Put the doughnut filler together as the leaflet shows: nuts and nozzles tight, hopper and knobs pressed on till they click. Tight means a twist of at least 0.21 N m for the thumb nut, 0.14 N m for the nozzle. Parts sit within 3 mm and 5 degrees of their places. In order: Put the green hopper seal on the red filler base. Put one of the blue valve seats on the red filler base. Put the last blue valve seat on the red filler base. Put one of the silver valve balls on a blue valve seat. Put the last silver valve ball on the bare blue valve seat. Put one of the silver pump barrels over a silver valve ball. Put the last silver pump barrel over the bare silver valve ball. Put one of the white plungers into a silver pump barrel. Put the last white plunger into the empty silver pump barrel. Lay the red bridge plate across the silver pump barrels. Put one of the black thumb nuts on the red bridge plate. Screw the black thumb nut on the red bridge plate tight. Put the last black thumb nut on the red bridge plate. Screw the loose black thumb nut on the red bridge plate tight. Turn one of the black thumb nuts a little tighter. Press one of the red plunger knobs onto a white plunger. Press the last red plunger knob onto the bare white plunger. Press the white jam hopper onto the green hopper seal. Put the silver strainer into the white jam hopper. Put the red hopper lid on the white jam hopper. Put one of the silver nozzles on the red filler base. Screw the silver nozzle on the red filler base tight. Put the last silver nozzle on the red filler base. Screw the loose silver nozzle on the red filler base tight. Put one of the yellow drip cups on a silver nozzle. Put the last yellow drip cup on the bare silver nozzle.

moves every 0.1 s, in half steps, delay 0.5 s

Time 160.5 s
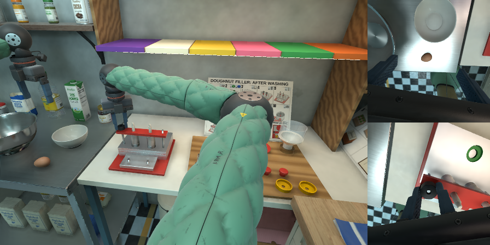C530 R434607421500600500598500519028e535553343 L360576421499600500595500467110e261555351

R502498496500616500500
R502498496500616500500e487500506
R501496497500618500500
R501496497500600500500
R501496497500560500500
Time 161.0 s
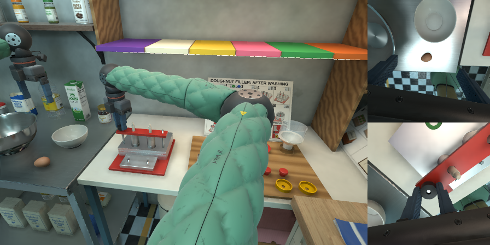C530 R435607421500600500567500426028e535551343 L360576421499600500595500467110e261555351

hold
hold
hold
hold
R501496497498500501515
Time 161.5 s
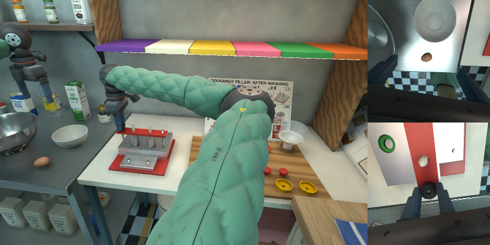C530 R435607421500600500486500401028e535550343 L360576421499600500595500467110e261555351

R501496497498500501511
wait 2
R502498496500482500500
R502498496500440500500e488510508
R501496497500404500500
R501494497501388502500e487514509
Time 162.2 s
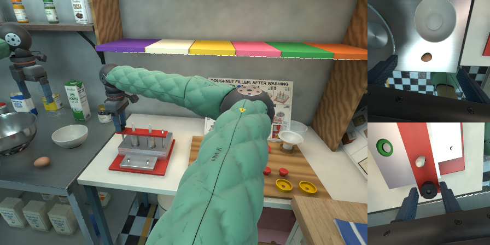C530 R435607422500600500485500401039e535550343 L360576421499600500595500467110e261555351

R501498497501382502500
R501498497500384500500e489510505
R501498497500382500500
R501496497500382500500
R502496496500382500500e488518508
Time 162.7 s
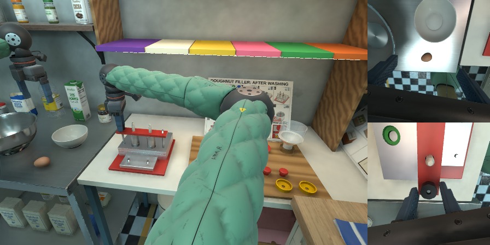C530 R435607421500600500532500405039e535551343 L360576421499600500595501467110e261554350

R502498496500382500500 Le508504509
R502496496500384500500e487508506
R501498497500384500500
R499492498500382500500e487506506
R501498497500384500500e487510506
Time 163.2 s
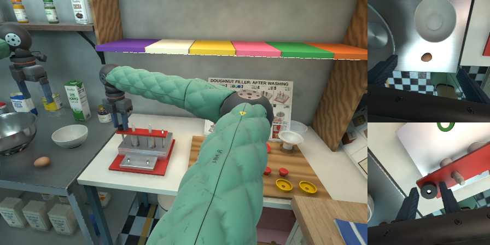C530 R434607421500600500598500480039e535553343 L360576421499600500595500467110e261554350

R502496496500382500500
R502498496500382500500e490516507
R501496497501382502500 Le508496509
R501498497501384502500e491508504
R502502496500382500500 Le508510509
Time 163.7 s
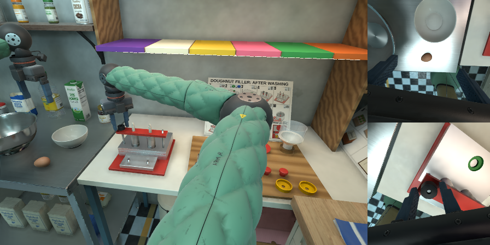C530 R434607421500600499568500574039e535553343 L360576421499600500595500467110e261555351

R502494499502382499500
R501492497500384500500
R501502494500382500500
R502496499500384500500
R501496497500398500481e489506505
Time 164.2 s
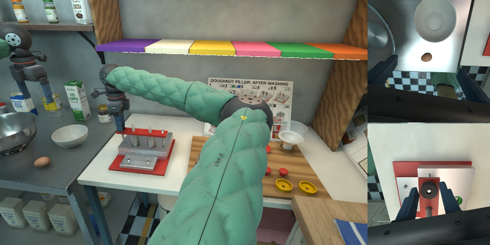C530 R435608421500600500470500595039e535555343 L360577421499600500595501467110e261556351

R501496497500436500500
hold
hold
hold
hold
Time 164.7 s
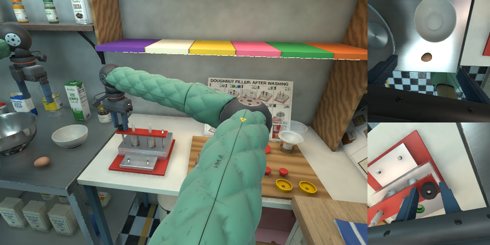C530 R435607421500600500403500524039e535556343 L360576421499600500595500467110e261555351

R501496497501514502500
R501496497501556502490
R501496497500596500500
R501496497500614500500e489502505
R501496497500616500500
R501496497502618499500
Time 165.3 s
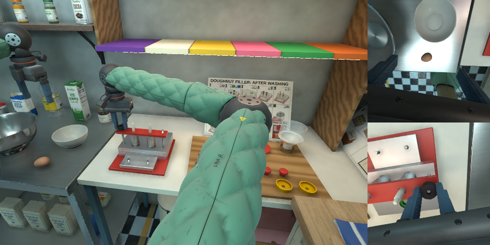C530 R435607421500600500400501507027e535556343 L360576421499600500595500467110e261555351

R501496497502616499500e489504505
R501496497500616500500
R501496497500616500500e489500505
R501496497502618499500
R501496497502616499500e489502505
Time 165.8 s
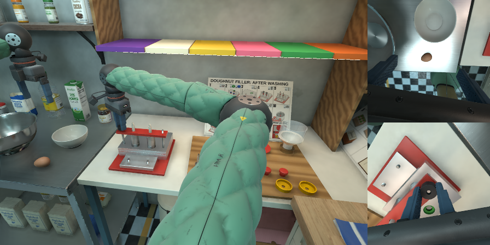C530 R435607421500600499440501580027e535556343 L360576421499600500595500467110e261555351

R502496496500616500500
R502496496500616500500e489498505
R502496496500618500500
R502496496500618500500
R501496494500618500500e487500506
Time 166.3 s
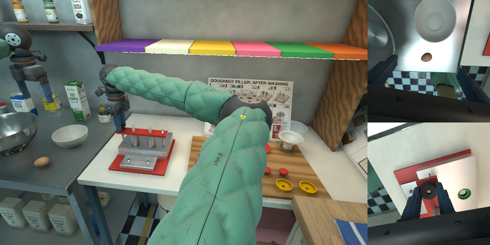C530 R434607421500600499539501592027e535554343 L360576421499600500595500467110e261555351

R501496494500618500500
R501496494500618500500
R501496494500618500500e487500506
R499496496500618500500
R499496496500616500500
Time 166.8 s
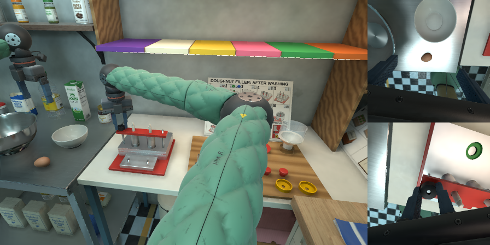C530 R434607421499600500599501514027e535553343 L360576421499600500595500467110e261555351

R499498496500618500500e487500506
R501498497500616500500
R501498497500606500500
R501496497500568500500
R501496497500526500500
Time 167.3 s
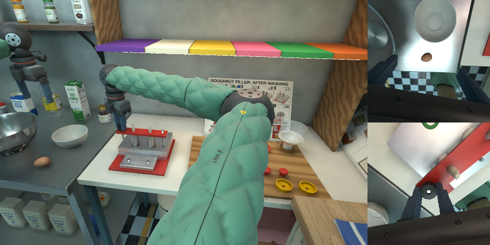C530 R435607421500600500562500422027e535551343 L360576421499600500595500467110e261556351

hold
hold
R501496497500500500515
R501496497500500500512
hold
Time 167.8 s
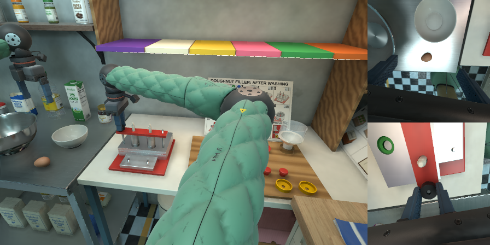C530 R435607421500600500486500401027e535550343 L360576421499600500595500467110e261555351

hold
R502498496500490500500
R502498496500450500500e488510508
R502498496500408500500 Le508502509
R501496497501388502500e490514507
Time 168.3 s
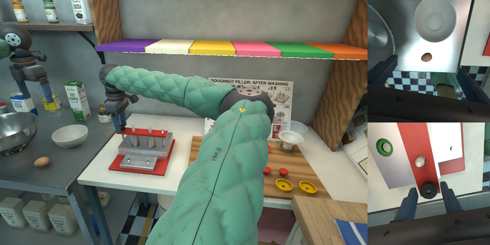C530 R435607421500600500486500401039e535550343 L360576421499600500595500467110e261555351

R501500497500386500500
R501492497500382500500e489508505
R499498496500384500500e489512505
R501496497500384500500
R502494499500382500500
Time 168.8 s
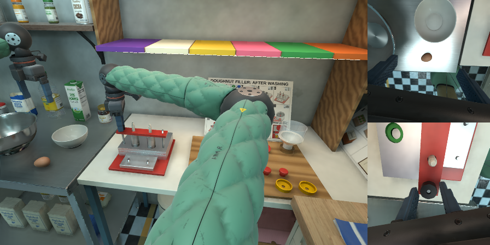C530 R435608421500600500538500407039e535551343 L360576421499600500595501467110e261555351

R502500496500382500500e487518509
R502498496500382500500
R501496497500384500500e487506506
R501498497500384500500
R501496497500384500500
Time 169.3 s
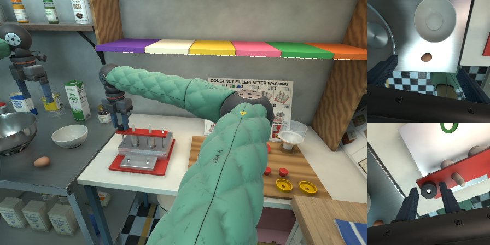C530 R434607421500600500599500486039e535553343 L360576421499600500595500467110e261555351

R501496497500382500500e489510505
R502496496500382500500 Le508502509
R502496499500382500500
R501496497500382500500
R501500497500380500500
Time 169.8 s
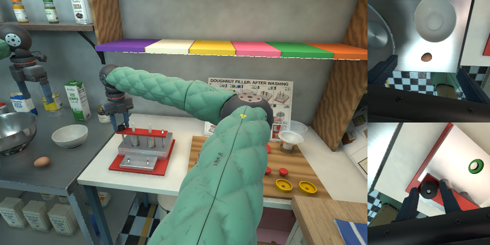C530 R434607421500600500563500578039e535554343 L360576421499600500595500467110e261555351

R501496497500380500500e489510505
R501496497501382502500
R502496496501384502500
R502496496500384500500e491508504
R501496497500390500481 Le508502509
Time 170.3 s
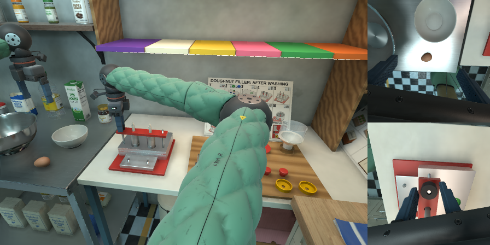C530 R435607421500600499465501594039e535556343 L360576421499600500595501467110e261555351

R501496497500428500500
R501496497500470500500
hold
hold
hold
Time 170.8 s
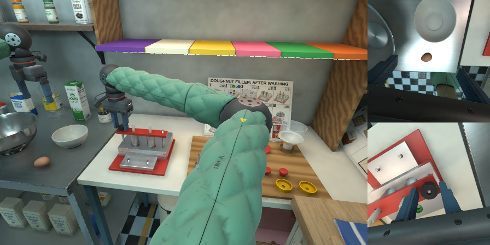C530 R435607421500600499402500519039e535555343 L360576421499600500595501467110e261556351

R501498497501508502500
R501498497503546501490
R501498497500588500500
R501498497500614500500
R501500497500618500500e487502506
R501500497500618500500
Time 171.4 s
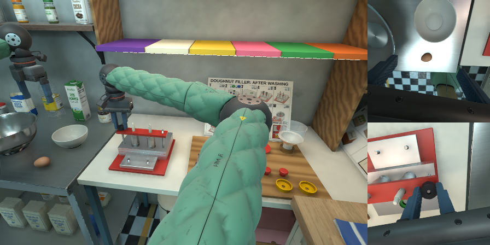C530 R435607421500600500400500508027e535555343 L360576421499600500595500467110e261555351

R501500497500616500500
R502498496500618500500e489504505
R502500496500618500500 Le508502509
R502500496500618500500
R502500496500616500500
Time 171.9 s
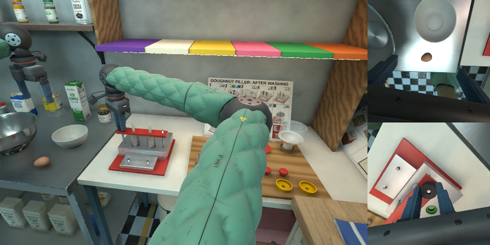C530 R435607421500600500445500584027e535555343 L360576421499600500595500467110e261556351

R502500496500616500500
R502500496500616500500e489506505
R502500496500616500500 Le507498507
R502500496500618500500
R501500494500616500500
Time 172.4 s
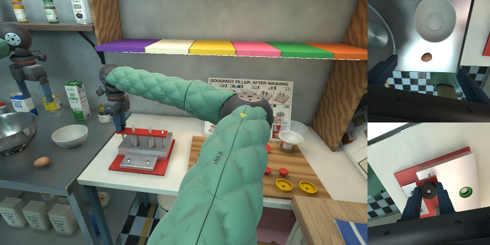C530 R434607421500600500545500589027e535554343 L360576421499600500595500467110e261555351

R501500494500614500500e487506506
R501500494500616500500
R501500494500616500500
R501500494500616500500e487500506
R499500496500618500500
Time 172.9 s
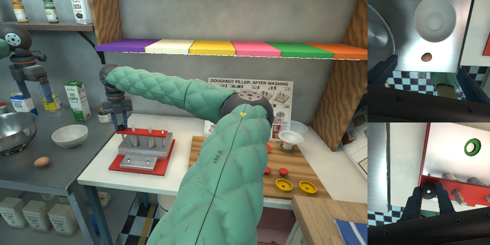C530 R434607421500600500600500507027e535553343 L360576421499600500595500467110e261555351

R499500496500618500500
R499500496500616500500e489500505
R499500496498612501500
R499500496500576500500
R499500496500532500500
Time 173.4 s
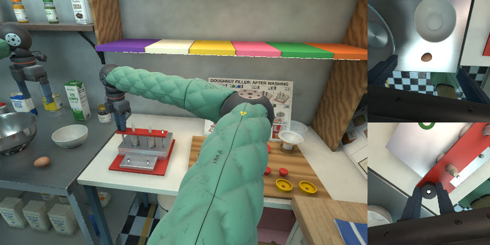C530 R435607422500600500557500418027e535551343 L360576421499600500595500467110e261555351

hold
hold
R501496497500500500500
hold
hold
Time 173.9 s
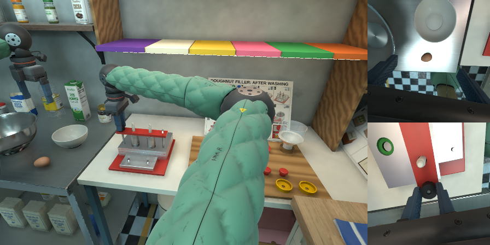C530 R435607421500600500485500401027e535550343 L360576421499600500595500467110e261555351

hold
R501496497500500500500
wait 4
R501496497500500500515
R501496497500500500512
hold
hold
R502498496500478500500
R502498496498440501500
R502500496498412501500e487518509
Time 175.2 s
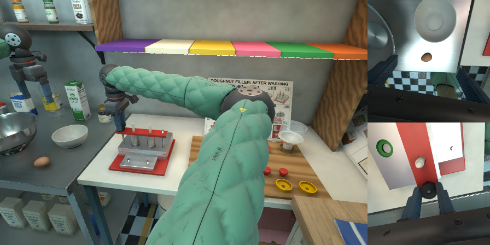C530 R435607421500600500484501401033e535550343 L360576421499600500595500467110e261555351

R501498497500394500500
R501496497501388502500e489510505
R499498496500382500500 Le508508509
R501498497500384500500
R501492497500384500500
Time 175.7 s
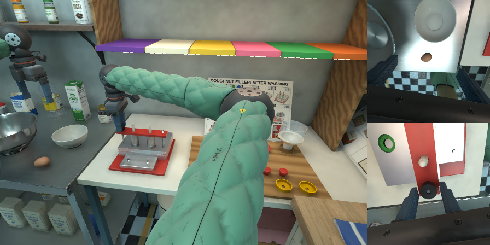C530 R435607421500600500511500401039e535551343 L360576421499600500595500467110e261555351

R502500496500382500500
R503498498500382500500e487514506
R501498497500384500500 Le508504509
R501496497500384500500
R501494497500382500500
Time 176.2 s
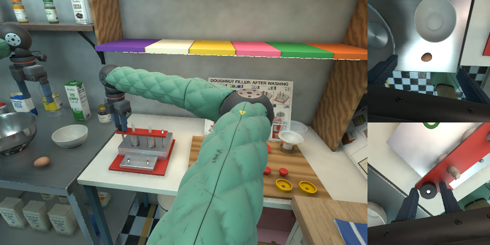C530 R434607421500600500590500455039e535552343 L360576421499600500595500467110e261555351

R502500496500384500500
R502496499500382500500e489512505
R501496497500384500500
R501496497500382500500
R501496497500384500500e488512508
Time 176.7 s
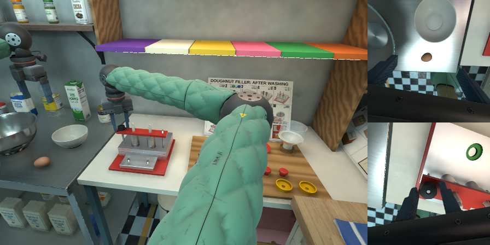C530 R434607421500600500584500555039e535554343 L360576421499600500595500467110e261555351

R501498497500382500500 Le503498505
R499496496500384500500e489506505
R501502494500384500500
R502494499501382502500e491506504
R502496499501384502500 Le507498507
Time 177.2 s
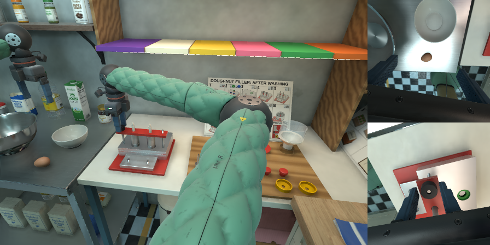C530 R435607421500600500495500600039e535556343 L360576421499600500595500467110e261555351

R501496497500392500481
R501494497500430500500
R501500494500472500500
hold
R502500496500508500500
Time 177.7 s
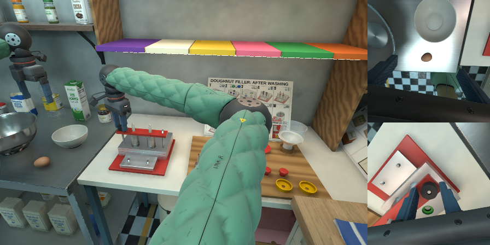C530 R435608421500600500411500546039e535556343 L360576421499600500595500467110e261556351

R502500496500548500500
R502500496500590500490
R502500496500612500500e489504505
R502500496500620500500
R501500497500620500500
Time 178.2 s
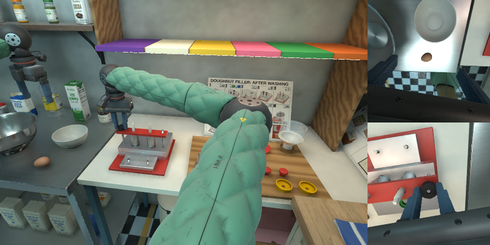C530 R435607421500600500400500506027e535556343 L360576421499600500595500467110e261555351

R502500496500620500500e488506508
R502500496500620500500 Le503498505
R502500496500622500500e489500505
R502500496500620500500
R502500496500618500500
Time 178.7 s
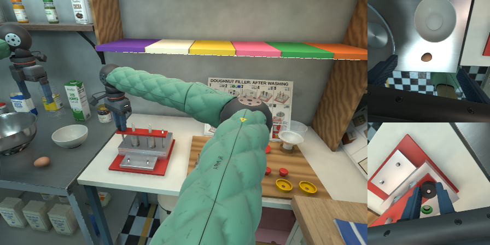C530 R435607421500600500436500577027e535556343 L360576421499600500595500467110e261556351

R502500496500618500500e488504508
R502500496500622500500 Le507496507
R502500496500620500500e487500506
R502500496500620500500
R502500496500620500500e489498505
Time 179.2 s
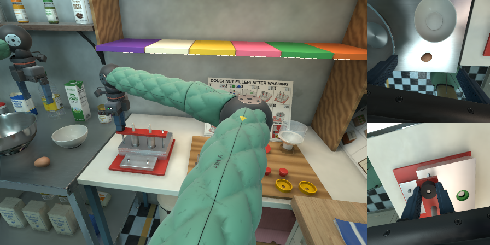C530 R435607421500600500533500594027e535555343 L360576421499600500595500467110e261556351

R502500496500620500500
R502500496500616500500
R502500496500618500500e489500505
R502500496500618500500
R502500496500618500500
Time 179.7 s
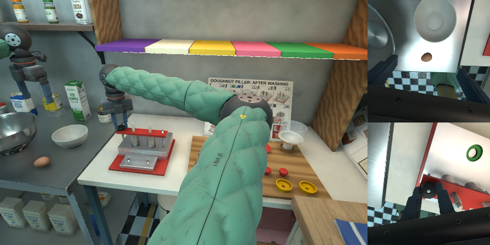C530 R434607421500600500598500518027e535553343 L360576421499600500595500467110e261555351

R501500497500618500500e489502505
R502500496500618500500
R502500496500612500500
R502500496500576500500
R502500496500532500500
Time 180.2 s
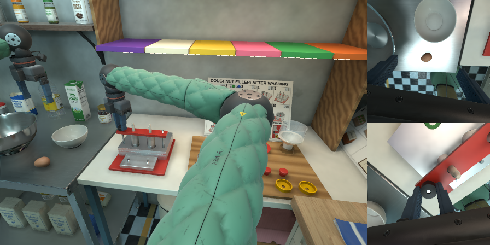C530 R435607421500600500565500424027e535552343 L360576421499600500595500467110e261555351

hold
hold
R501496497
hold
hold
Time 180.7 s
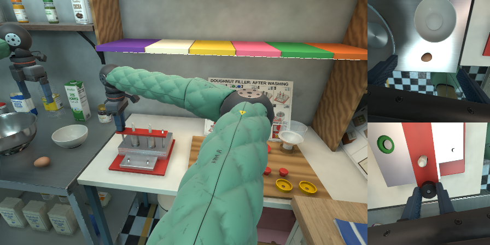C530 R435607421500600500486500401027e535551343 L360576421499600500595500467110e261555351

hold
R502496496500500500515
R502496496500500500514
hold
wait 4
R501498497
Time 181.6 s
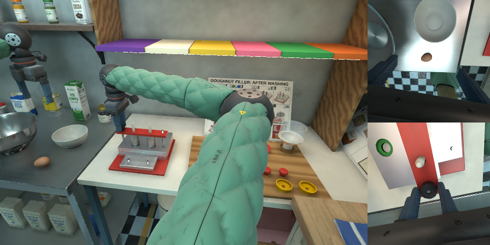C530 R435607421500600500485500401041e535551343 L360576421499600500595500467110e261555351

R499498498
hold
R501498497
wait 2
R502486496
R504474495
R513452494500492500500
R526440492500480500500
R555438486500460500500
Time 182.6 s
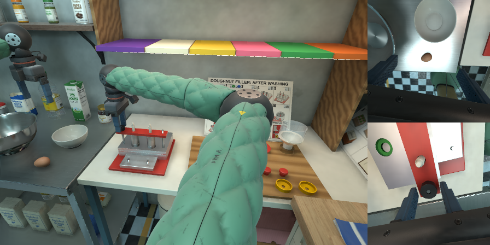C530 R435608421500600500485500401041e535551343 L360576421499600500595500467110e261555351

R581448478500442500500e549490473
R598464474500430500500e562498464
R601478472500426500500e565504460
R604492473500424500500e567512456
R601496472500424500500
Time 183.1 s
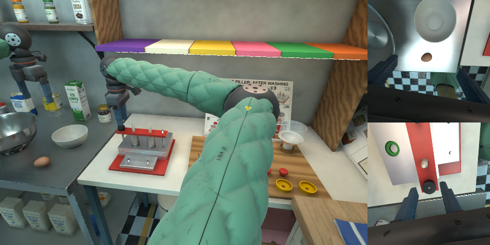C530 R440597420500600500500500400041e539547340 L360576421499600500595500467110e261555351

R603502471498424501500
R603506471497424499504
R606510472499424498500e558518450
R605512470500424500500
R605514470500424500497
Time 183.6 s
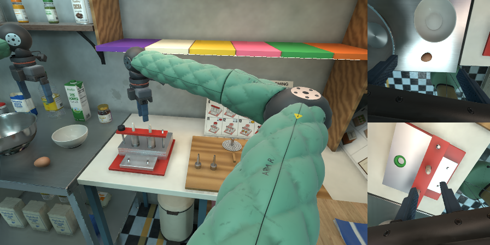C530 R465592414500600501561501420041e559547328 L360576421499600500595500467110e261555350

R603518471500424500500
R601518475500424500500e547524448
R599520476500426500500e540520452
R601524475499424498500e538518452
R604530473499424498500e540524445
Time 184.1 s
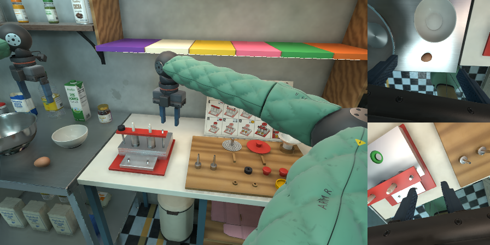C530 R492595407500600500597500475045e576552312 L360576421499600500595500467110e261555350

R601528472500426500500e535524448
R603530471500424500500e534522447
R603538471500424500500
R601538475502424499500
R600546473500424500500
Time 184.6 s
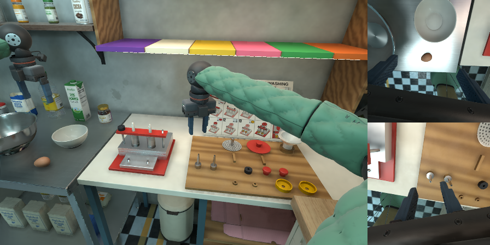C530 R517602401500600500591500541042e589556297 L360576421499600500595500467110e261555350

R600548473500426500500e523520454
R588548478500434500500
R576548481502442499500
R557546484502456499500
R542542487502470499500
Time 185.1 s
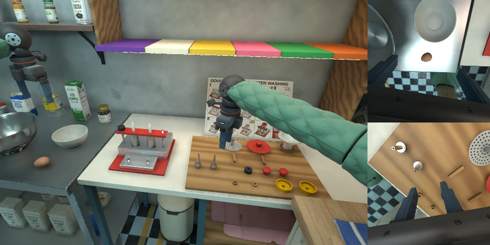C530 R544612395500600500545500589042e599562280 L360576421499600500595500467110e261555350

R523532492500482500500
R513522494
R502510496
hold
hold
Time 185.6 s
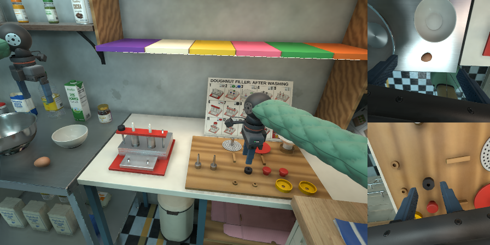C530 R561625391500600500501500600042e603567270 L360576421499600500595500467110e261555350

hold
R501508497
R502520496500498500500
R502530496
R503532498
